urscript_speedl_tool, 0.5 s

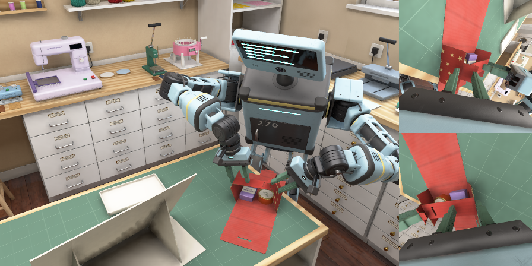R 138 727 893, 27 96 -9, -88 28 37, 46. L 262 715 843, -66 70 27, -65 -72 26, 30. Base. Camera 798, 0 51 86, 100 1 0

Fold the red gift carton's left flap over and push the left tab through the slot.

speedl(in_tool([-0.002, -0.006, 0.004, -0.10, 0.01, 0.00]), a=5) # right
rq_move(149) # right
speedl(in_tool([0.001, -0.003, 0.021, 0.29, 0.00, 0.01]), a=5) # left
rq_move(186) # left
set_base([0.000, 0.000, 0.000])
